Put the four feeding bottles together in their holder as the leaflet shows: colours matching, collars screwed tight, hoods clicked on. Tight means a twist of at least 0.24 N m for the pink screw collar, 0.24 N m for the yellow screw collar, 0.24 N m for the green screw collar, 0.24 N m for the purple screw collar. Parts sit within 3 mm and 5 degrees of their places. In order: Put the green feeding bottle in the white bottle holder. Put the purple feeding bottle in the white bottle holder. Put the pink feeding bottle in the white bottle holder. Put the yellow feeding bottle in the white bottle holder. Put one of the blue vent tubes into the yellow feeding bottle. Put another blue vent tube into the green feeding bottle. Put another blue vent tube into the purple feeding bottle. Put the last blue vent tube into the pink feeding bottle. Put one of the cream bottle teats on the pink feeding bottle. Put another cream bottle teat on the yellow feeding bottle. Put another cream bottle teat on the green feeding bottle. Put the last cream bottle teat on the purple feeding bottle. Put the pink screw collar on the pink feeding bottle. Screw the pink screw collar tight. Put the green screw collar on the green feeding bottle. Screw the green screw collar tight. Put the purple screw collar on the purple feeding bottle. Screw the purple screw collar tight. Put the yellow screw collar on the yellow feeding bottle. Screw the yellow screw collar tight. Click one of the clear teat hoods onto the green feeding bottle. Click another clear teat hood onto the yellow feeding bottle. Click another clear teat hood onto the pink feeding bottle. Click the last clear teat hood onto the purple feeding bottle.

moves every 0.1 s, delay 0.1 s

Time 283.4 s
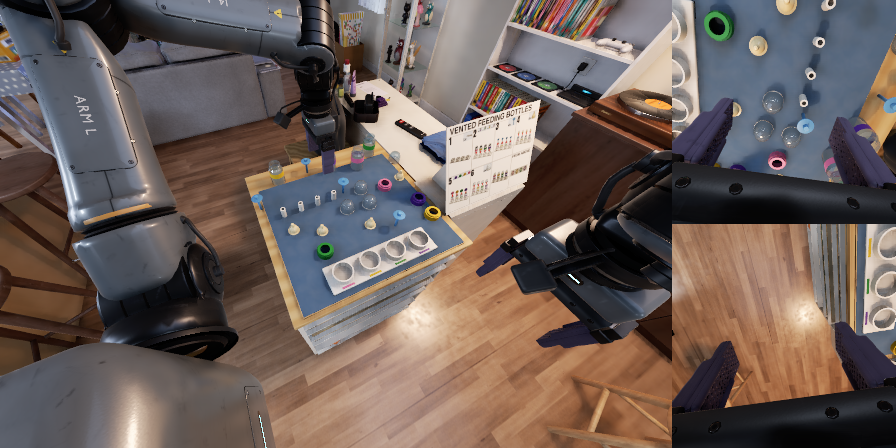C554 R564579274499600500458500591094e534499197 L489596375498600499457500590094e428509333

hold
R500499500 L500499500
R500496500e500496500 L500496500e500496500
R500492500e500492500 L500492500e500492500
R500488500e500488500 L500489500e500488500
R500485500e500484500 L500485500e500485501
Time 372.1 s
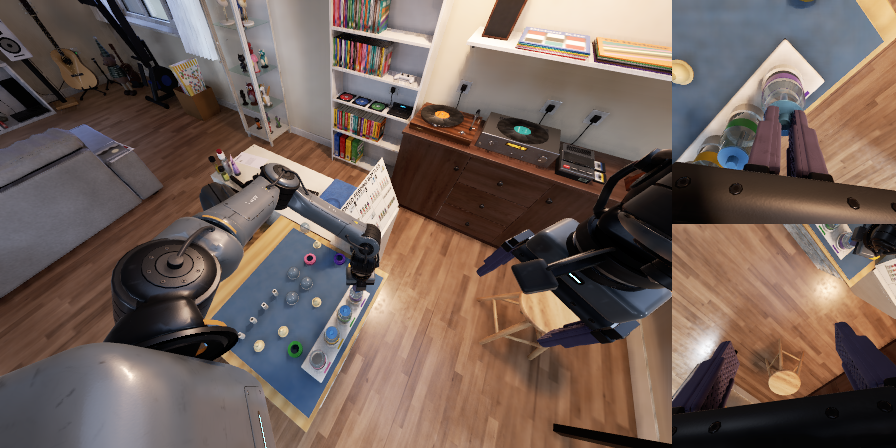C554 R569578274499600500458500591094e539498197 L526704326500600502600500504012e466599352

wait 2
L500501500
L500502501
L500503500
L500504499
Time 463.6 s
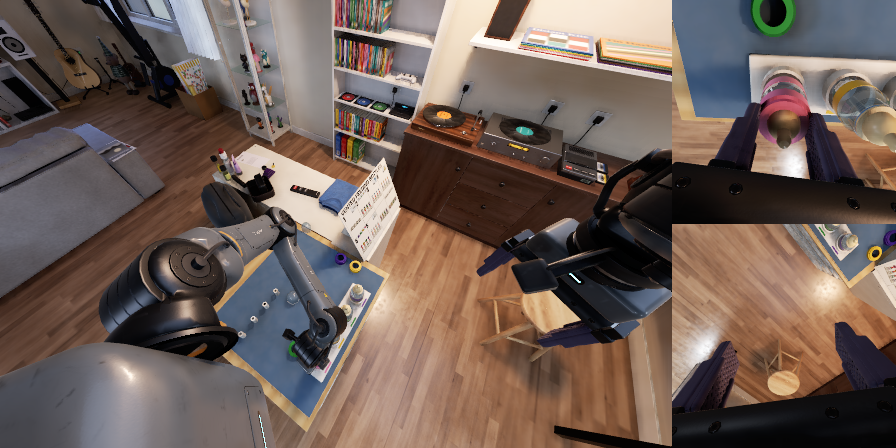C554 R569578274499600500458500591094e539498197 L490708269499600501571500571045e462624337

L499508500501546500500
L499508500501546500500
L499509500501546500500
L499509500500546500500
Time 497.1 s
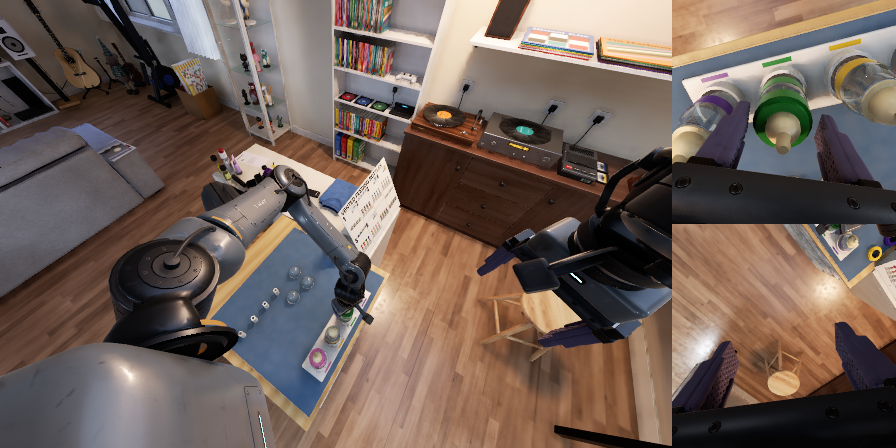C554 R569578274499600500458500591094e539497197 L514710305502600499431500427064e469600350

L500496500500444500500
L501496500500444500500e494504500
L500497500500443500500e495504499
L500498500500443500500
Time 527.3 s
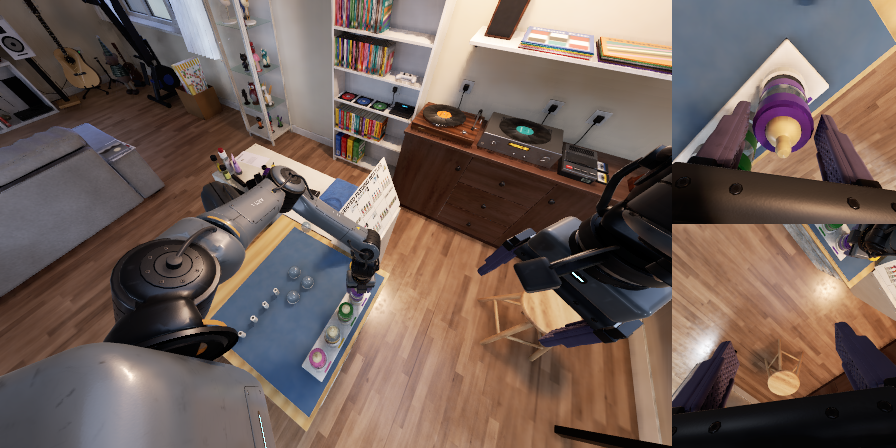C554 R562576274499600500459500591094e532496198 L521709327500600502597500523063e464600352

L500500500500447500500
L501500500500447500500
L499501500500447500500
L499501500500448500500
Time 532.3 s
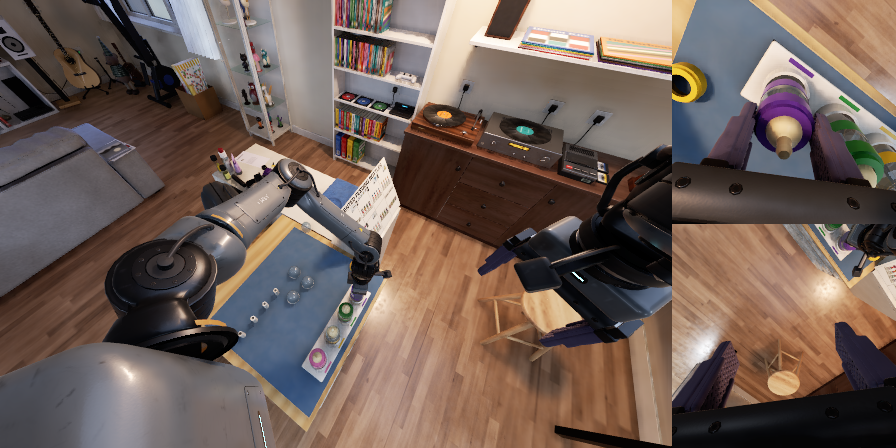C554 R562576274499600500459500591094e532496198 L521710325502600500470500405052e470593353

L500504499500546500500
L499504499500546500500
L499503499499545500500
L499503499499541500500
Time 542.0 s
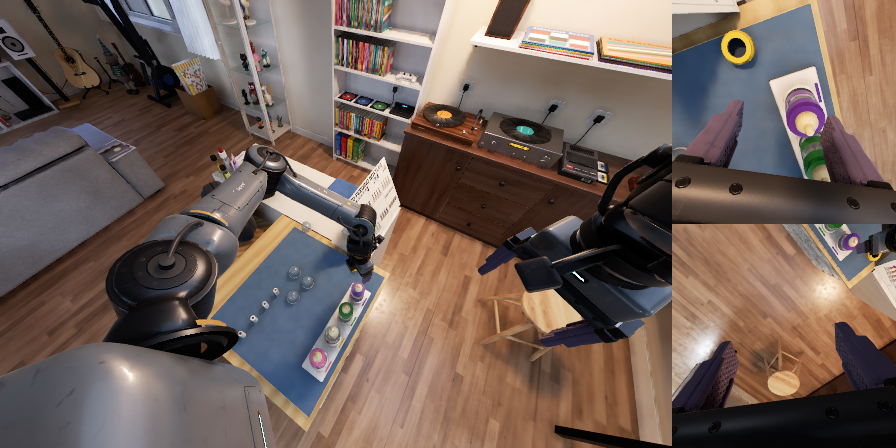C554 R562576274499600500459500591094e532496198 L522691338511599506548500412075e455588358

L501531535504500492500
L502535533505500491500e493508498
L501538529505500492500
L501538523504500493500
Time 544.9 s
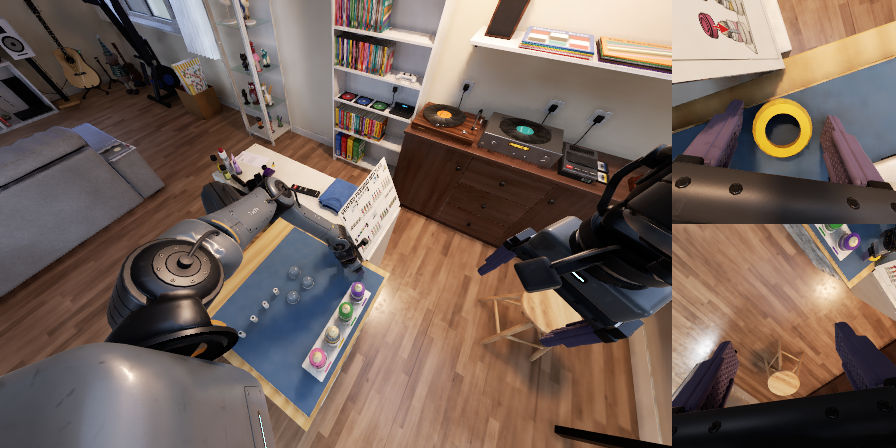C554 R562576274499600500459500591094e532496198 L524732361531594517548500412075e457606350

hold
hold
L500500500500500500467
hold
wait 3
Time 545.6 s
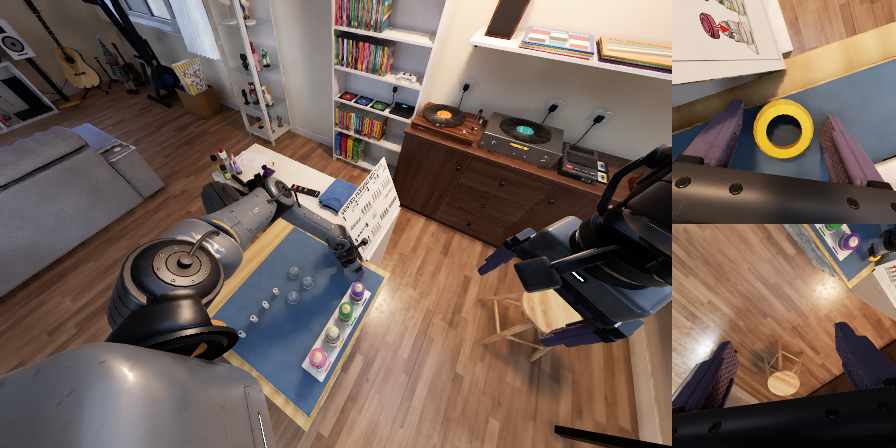C554 R562576274499600500459500591094e532496198 L524732361531594517548500412075e457606350

hold
hold
hold
L500499500
L500492500
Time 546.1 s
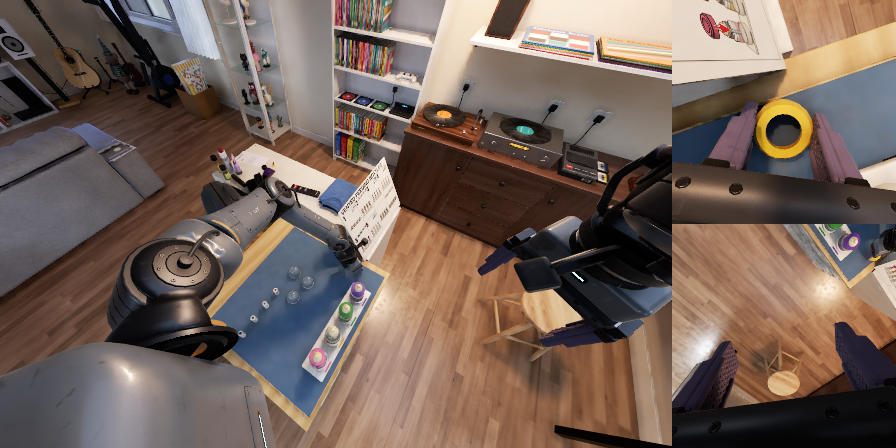C554 R562576274499600500459500591094e532496198 L524732361531594517548500412051e457606350

L500484500
L500474501
L500465500
L499460498500497500500
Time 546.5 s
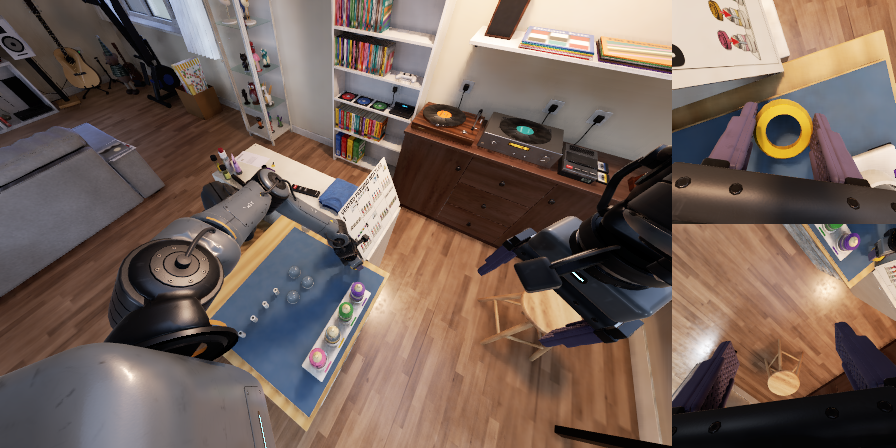C554 R562576274499600500459500591094e532496198 L524723361531594517548500412051e453602353

L498459494500494500500
L494461486499490501500
L492464479498485502500e491484505
L490471473498483502500e497489503
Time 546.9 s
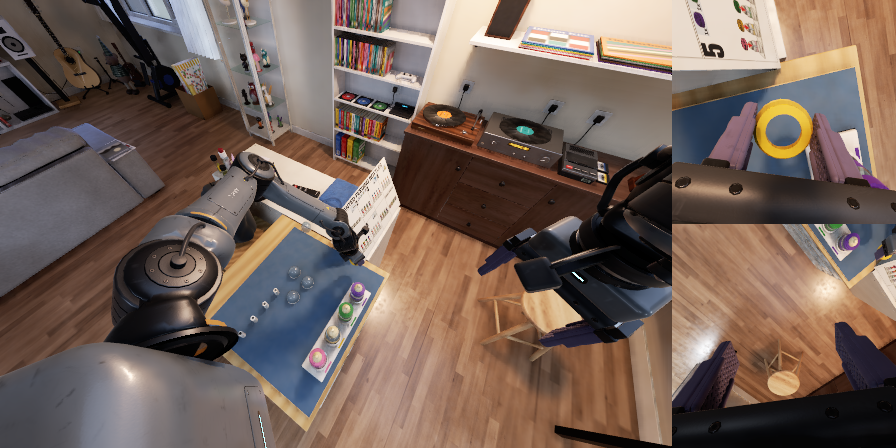C554 R562576274499600500459500591094e532496198 L522705357528594520559500419051e445592357

L489477471499482502500e500494502
L487482469499482502500
L488485468498482502500
L488488468498482502500
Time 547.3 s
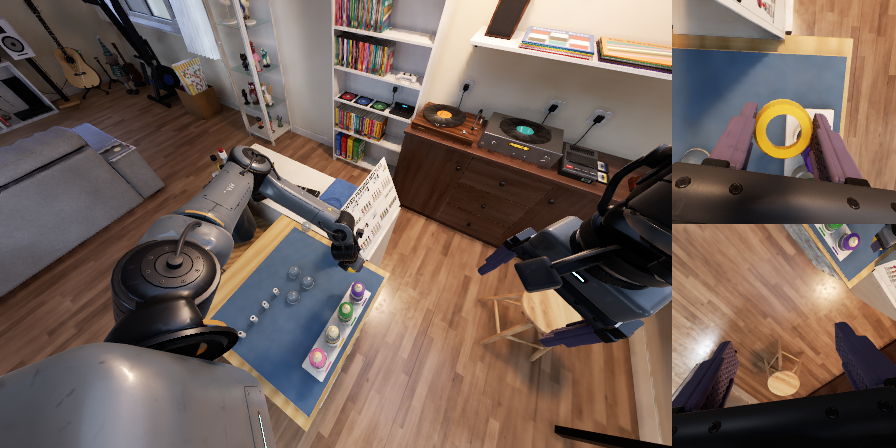C554 R562576274499600500459500591094e532496198 L517694344520595524578500438051e444589358

L488490467498482502500
L488491468498482502500
L488491468498482501500
L487493468498482501500e522507496
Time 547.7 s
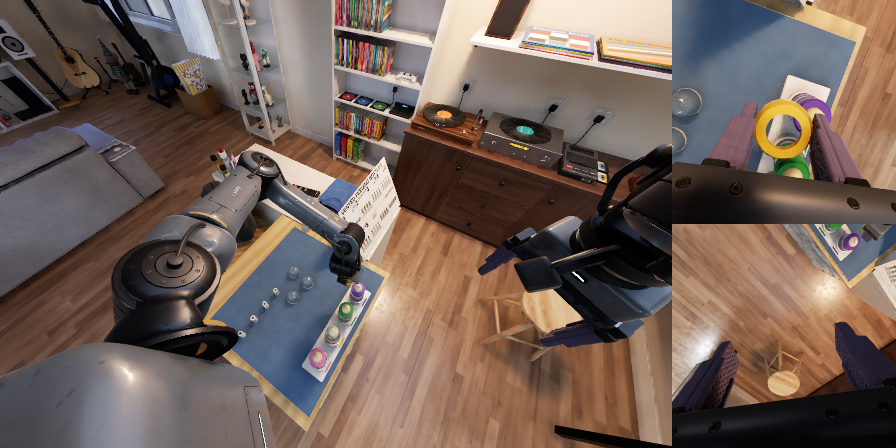C554 R562576274499600500459500591094e532496198 L512689331511596526592499461051e449591357

L488495467498482502500e529503497
L489495466498482501500e534500495
L488496465498481501500e535498495
L486499464497482501500e536498491
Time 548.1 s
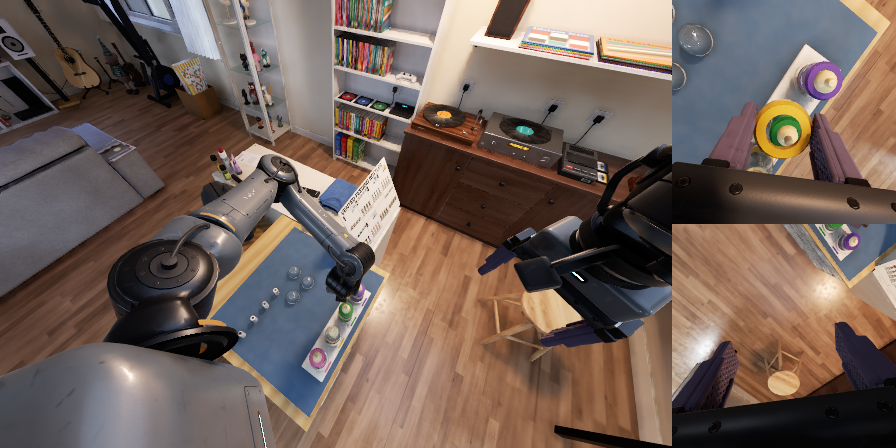C554 R562576274499600499459500591094e532496198 L505687315503597524600499492051e464592355

L486502462497482501500e538499489
L486505461498483501500e541501485
L487506462498484500500e540502482
L489509468499488500500e535503482
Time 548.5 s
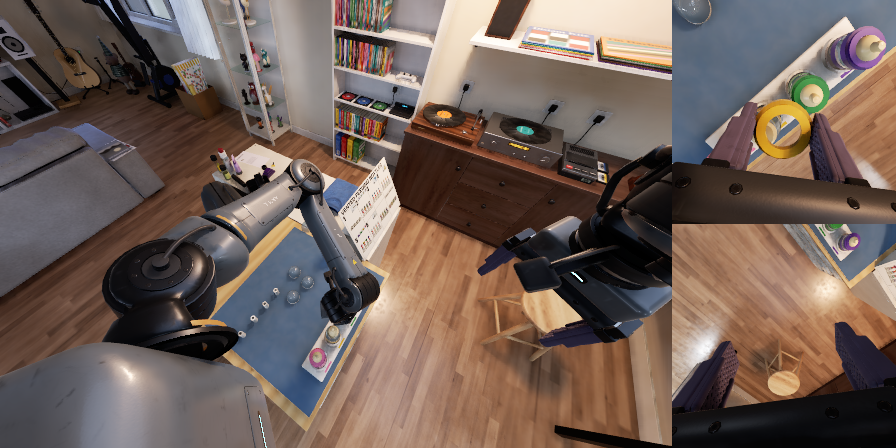C554 R562576274499600499459500591094e532496198 L500688300497598522599500514051e477593350

L491513475499493501500e528504483
L495518485499496500500e518503488
L498521495e507506493
L500518499
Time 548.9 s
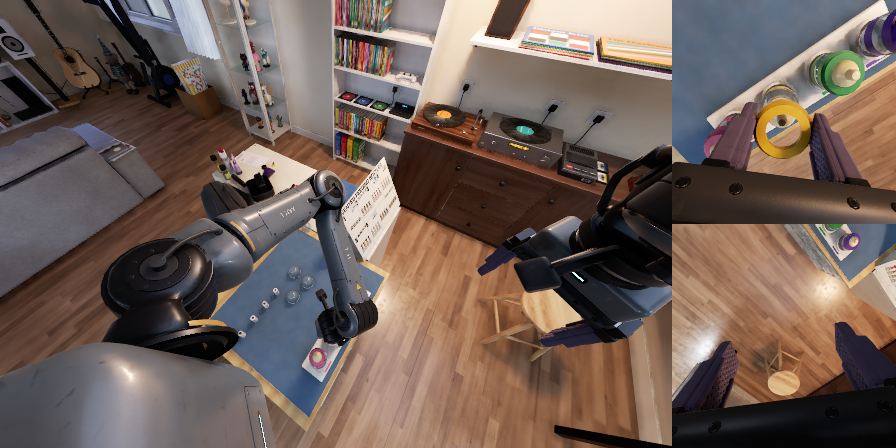C554 R562576274499600499459500591094e532496198 L496696291495598520597500525051e490595342

L500515500
L500511500
L500507500
L500504500
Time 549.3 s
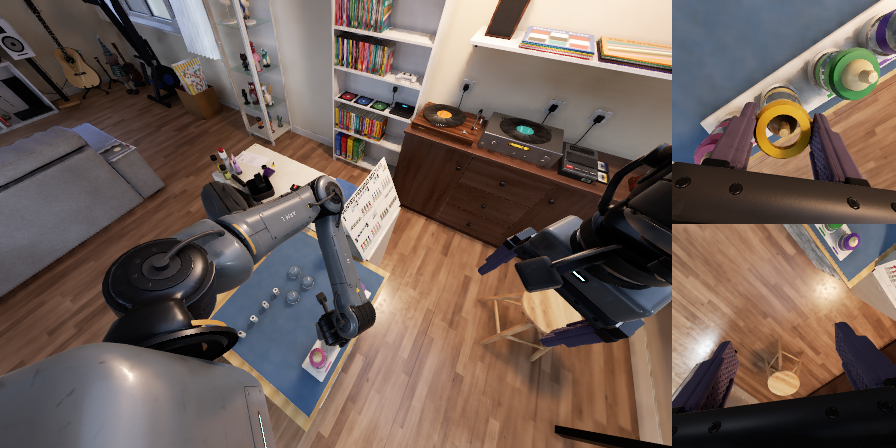C554 R562576274499600500459500591094e532496198 L496700291495598520597500524051e490597342

hold
L500500501
hold
hold
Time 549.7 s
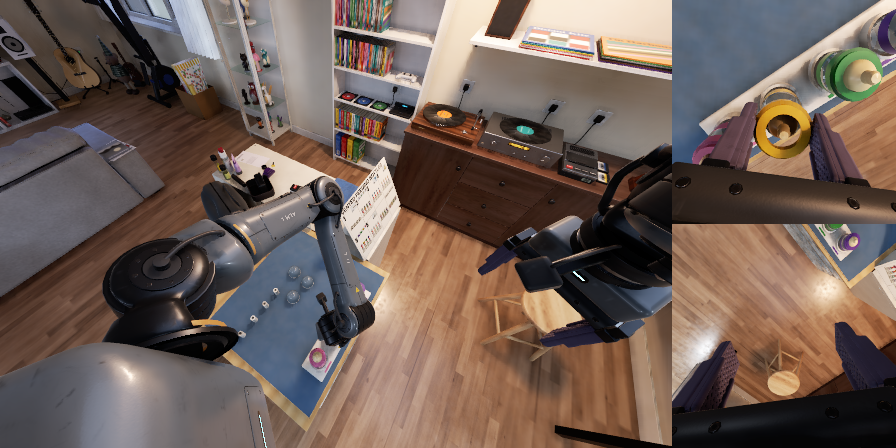C554 R562576274499600500459500591094e532496198 L496701291495598520597500524051e489598342

L500502500
L501504500
L500505500
L500505501
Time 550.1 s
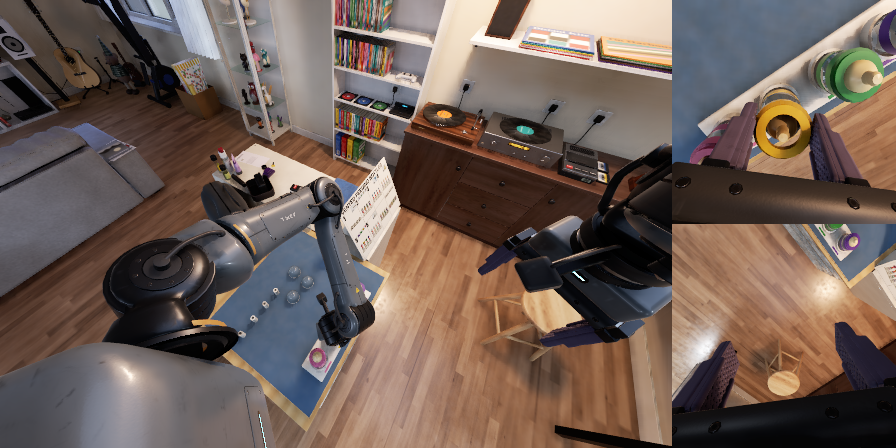C554 R562576274499600500459500591094e532496198 L497702291495598520597500524051e489598342

L500505501
L500505500
L499504499
L500503499
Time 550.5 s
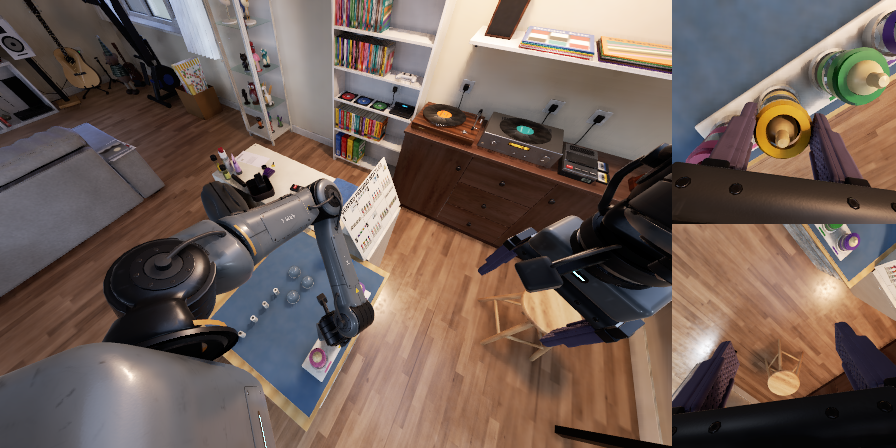C554 R562576274499600500459500591094e532496198 L496705291495598520597500524051e489599341

L501502499
L501501498
L500501498502500501500
L500501499504500502500
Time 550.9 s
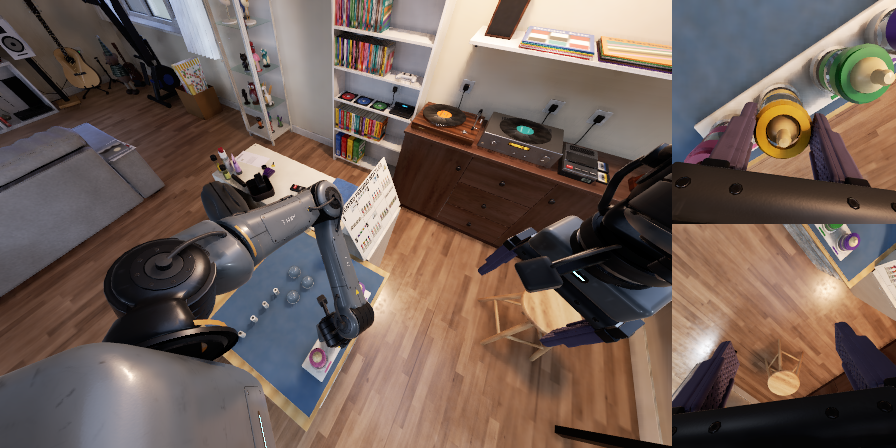C554 R562576274499600500459500591094e532496198 L496705291495598520597500524051e489600341

L501501499506500502500
L500501500507500501500
L500502499506500501500e516505483
L500502500506500502500e518502482
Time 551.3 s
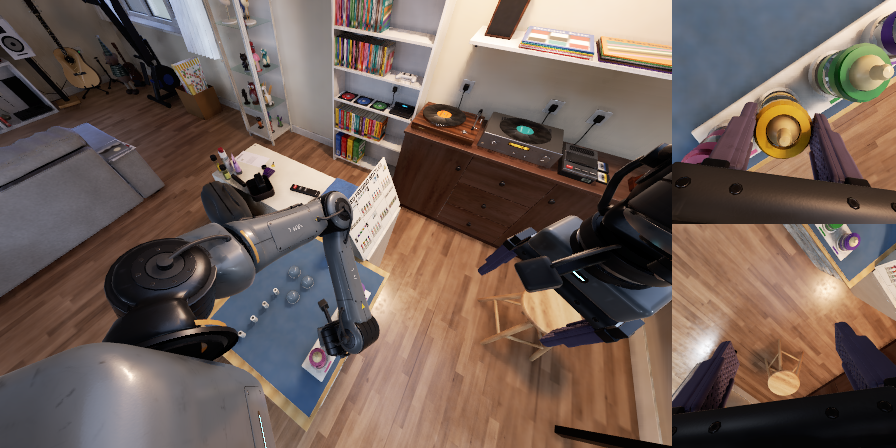C554 R562576274499600499459500591094e532496198 L497706290493596529597500524051e495603335

L500503501505500501500e515500486
L499504501e509498492
L499504501e504498497
L500504501
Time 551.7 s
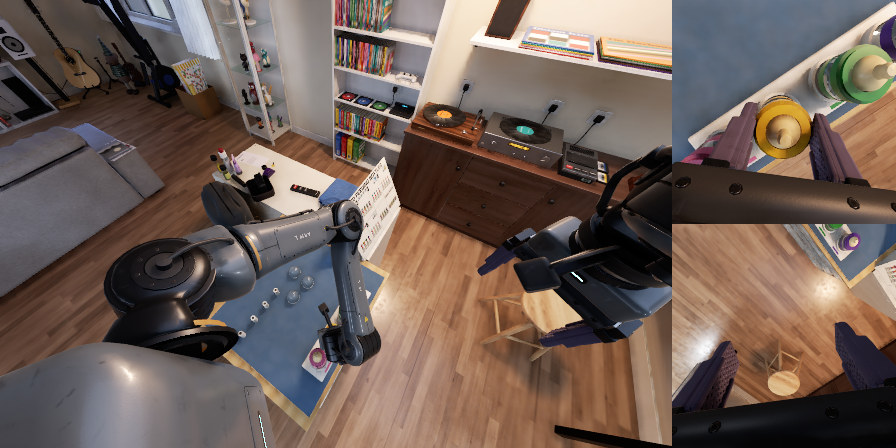C554 R562576274499600500459500591094e532496198 L496708290492594534597500524051e501603329

L500505501
L500500500
hold
hold
hold
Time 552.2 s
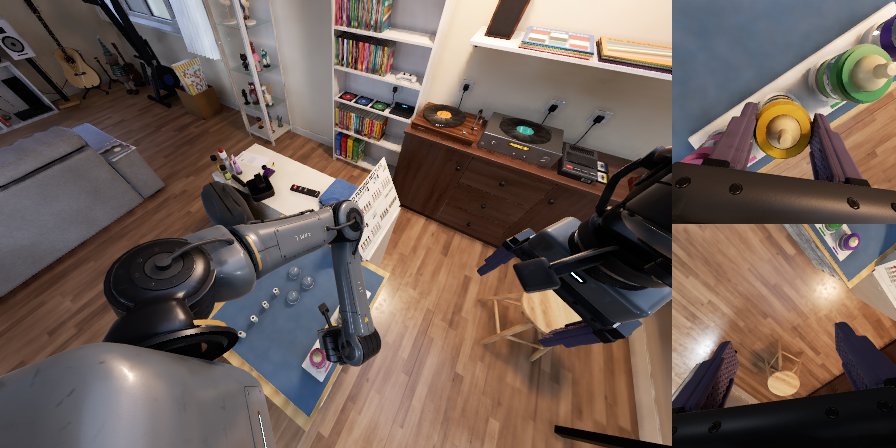C554 R562576274499600500459500591094e532496198 L496708290492594534597500524051e501603329

hold
hold
L500501501500503500500
L501502501500508500500
L501502500500513500500
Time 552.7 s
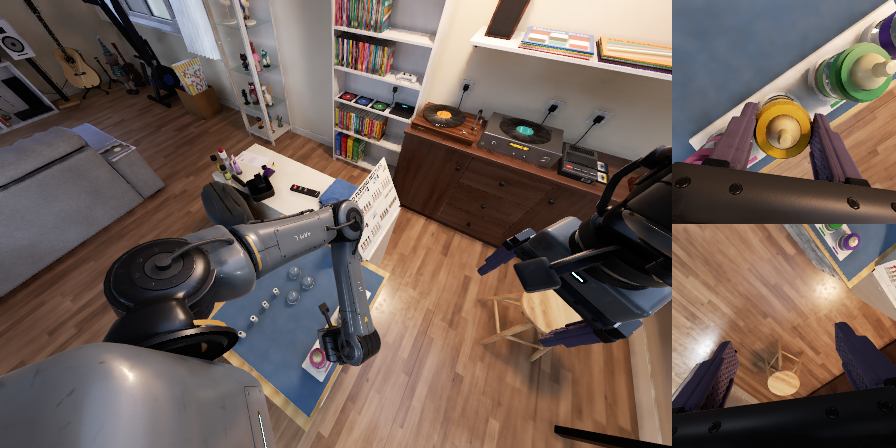C554 R569577274499600500458500591094e539497197 L503709289493594534598500520051e507604328

L501502500500516500500
L501502500500518500500
L501502500500518500500
L501502500500517500500
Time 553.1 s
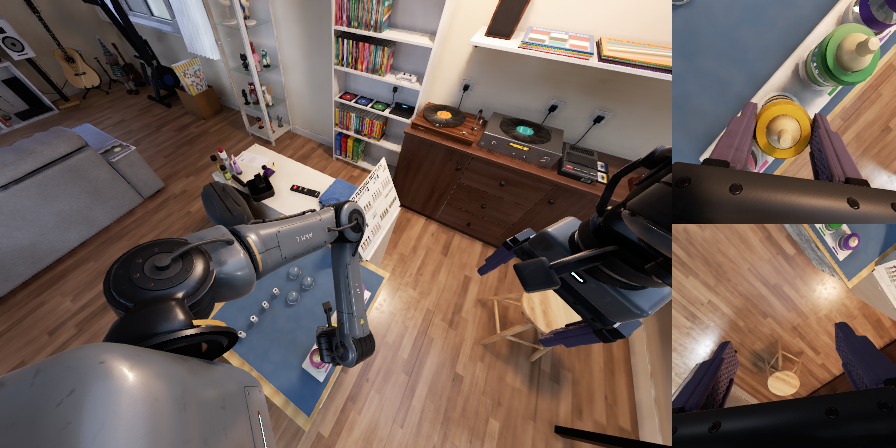C554 R569577274499600500458500591094e539497197 L503709289501594535600500498051e507604327

L501502500500515500500
L501502500500509500500
L500502500500504500500
hold
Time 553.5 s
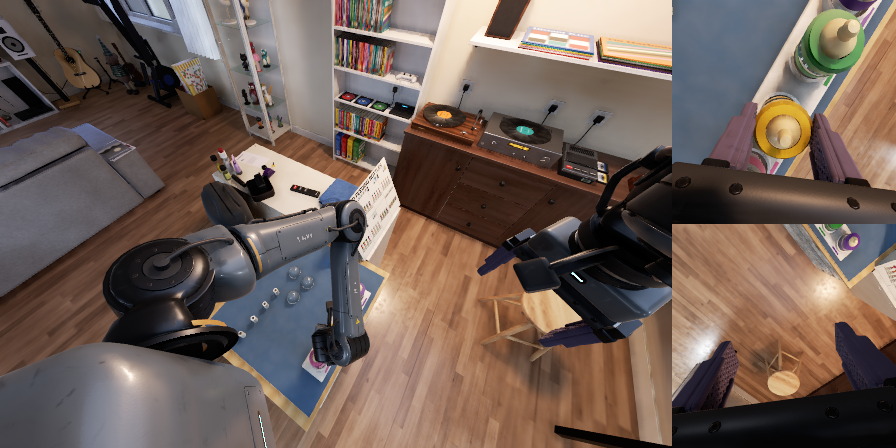C554 R569577274499600500458500591094e539497197 L504709289507594534598500480051e508603327

hold
L500500500
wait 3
L500500500500500500514
L500500500500500500513
hold
hold
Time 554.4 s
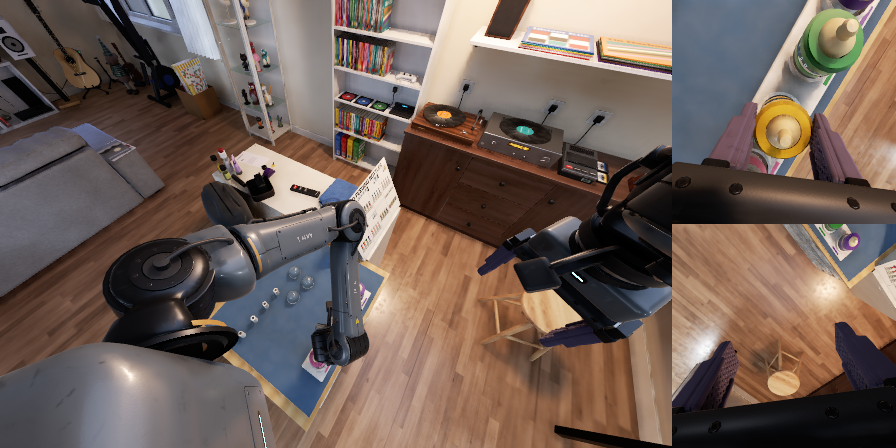C554 R562576274499600500459500591094e532496198 L498708290507594534598500478062e502602329

hold
hold
L500500500499494500500
L500500499496481500500
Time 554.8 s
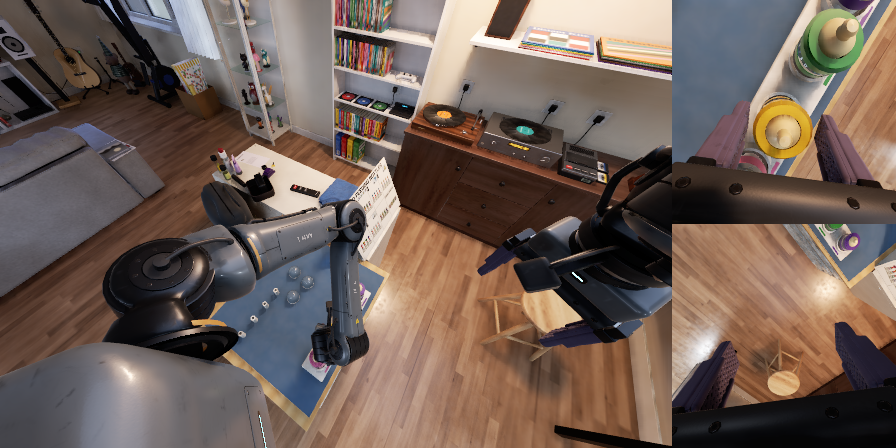C554 R569577274499600500458500591094e539497197 L504709289507594534598500481064e508603327

L500501499493469500500
L500501499491461499500
L499501498490457498500e473496524
L499501498490456496500
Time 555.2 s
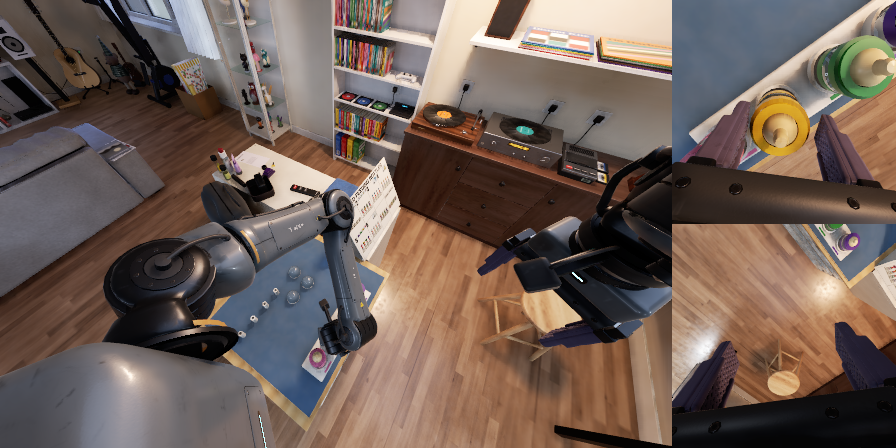C554 R569577274499600500458500591094e539497197 L503709289493597523595499531064e501603334

L500501499491456494500
L499501499493456493500e465500521
L500501498494458493500
L501500498495465493500
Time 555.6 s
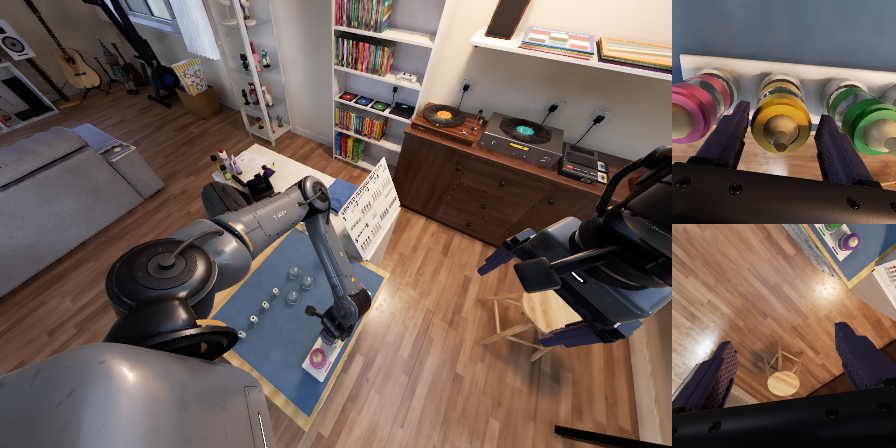C554 R562576274499600500459500591094e532496198 L496708290493600506555499583064e481601345

L500500500497475495500
L500500500499488498500
L500500500500497499500
hold
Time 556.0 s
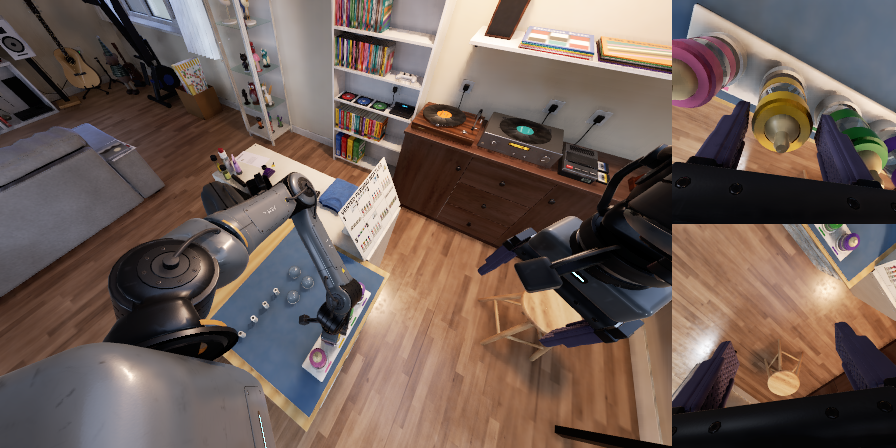C554 R562576274499600500459500591094e532496198 L496708289498600500527500596064e472601349

L499501500
L500500500500500500479
L500500500
hold
hold
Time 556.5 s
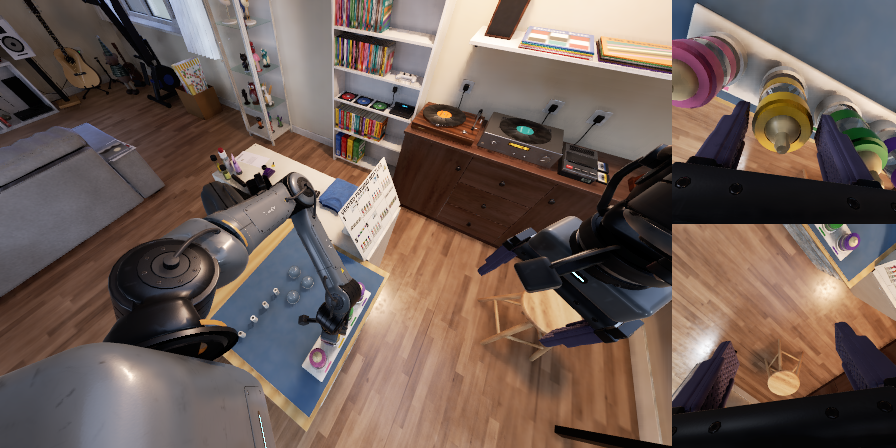C554 R562576274499600500459500591094e532496198 L496708289498600500527500596064e471601349

hold
hold
L500501500
L500503500
L500504500
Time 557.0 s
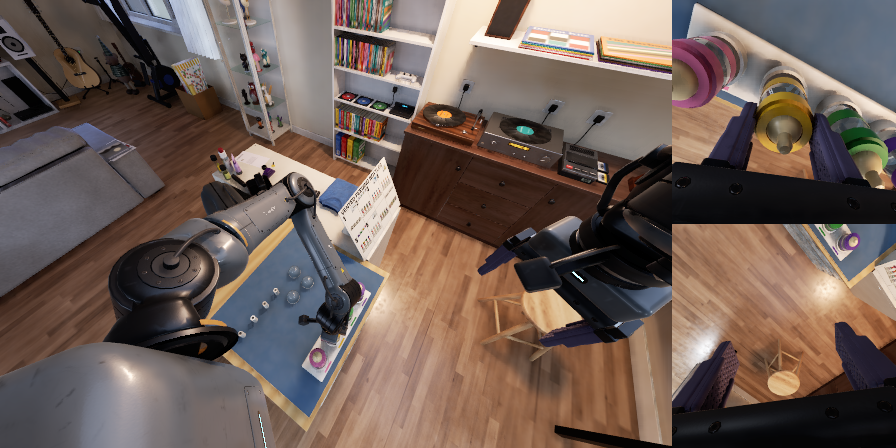C554 R562576274499600500459500591094e532496198 L496708289498600501527500596051e471601349

hold
L500504500500505500500
L500503500500517500500
L500503500499530500500
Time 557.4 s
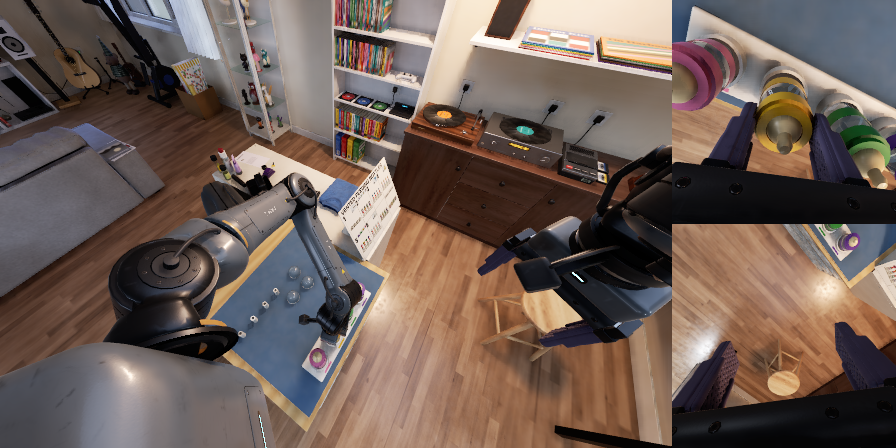C554 R562576274499600500459500591094e532496198 L496708289498600501533500594051e472601349

L500503500499539500500
L500503500500543500500
L500503500500545500500
L500503500500545500500
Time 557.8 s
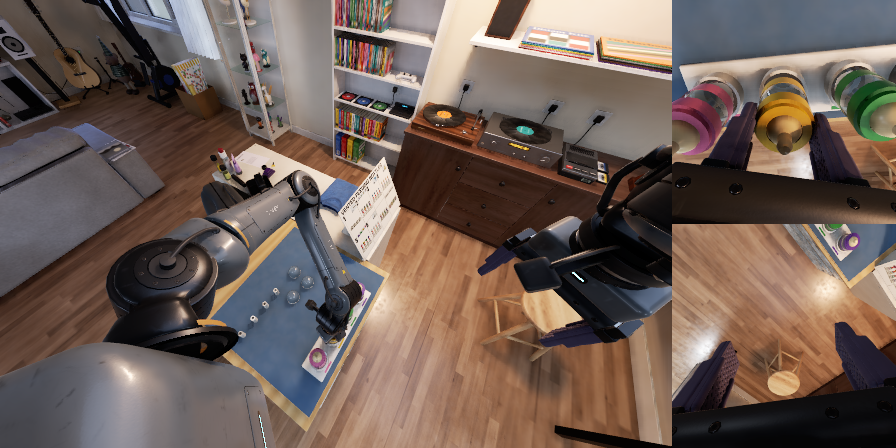C554 R562576274499600500459500591094e532496198 L497708289499600502580500560051e474599349

L500503500500545500500
L500503501500545500500
L500503501500545500500
L500503501500545500500
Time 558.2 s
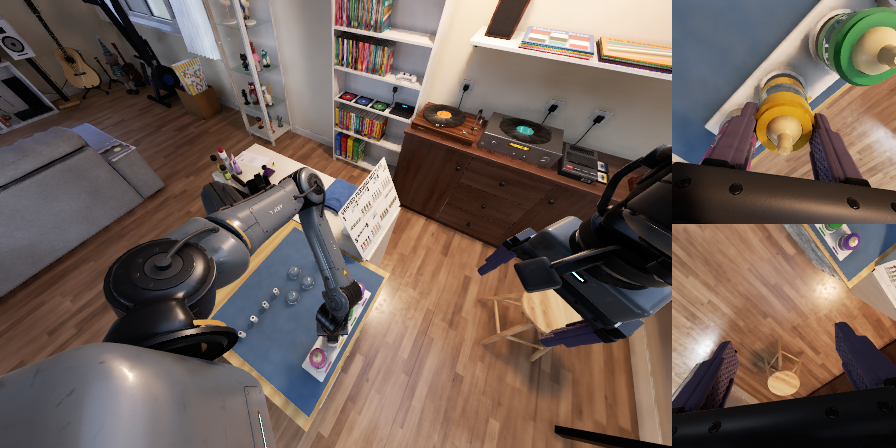C554 R562576274499600500459500591094e532496198 L497709289500600501600500495051e478597348

L500503500501545500500
L501503500501545500500
L501503501500545500500
L501503501500545500500
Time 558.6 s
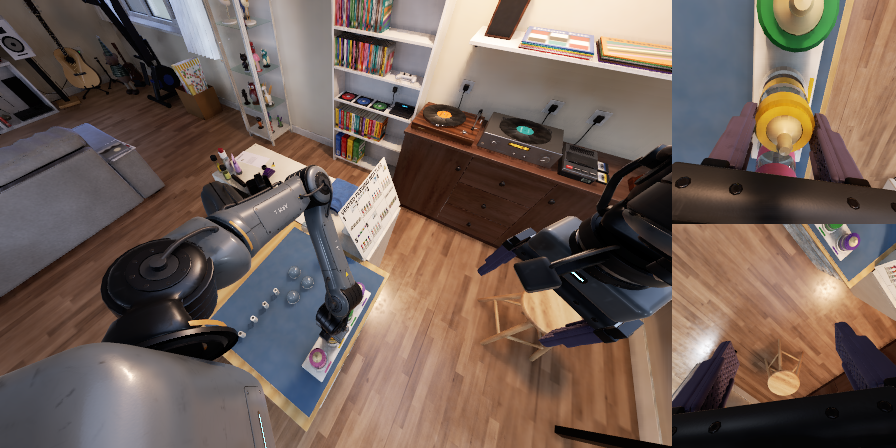C554 R562576274499600500459500591094e532496198 L497709288501600501575500433051e482594347

L501503500501545500500
L501503500501546500500
L501503500500546499500
L500503500500545499500
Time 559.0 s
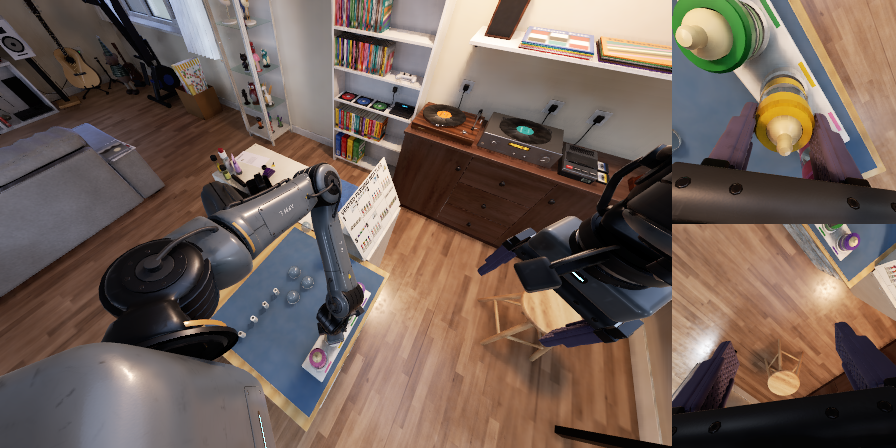C554 R562576274499600500459500591094e532496198 L497709287501600500515500401051e488590346

L501502500500545500500
L501503500500545500500
L501503499500545499500
L501503499500546499500
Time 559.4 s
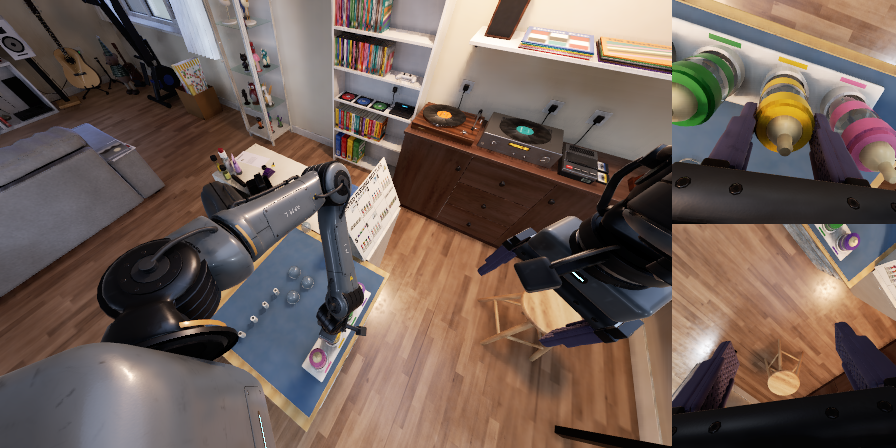C554 R562576274499600500459500591094e532496198 L496709287501600499442500418051e495586342

L501503499500546499500
L501503499500545499500
L501502499500545499500
L500503499500545500500
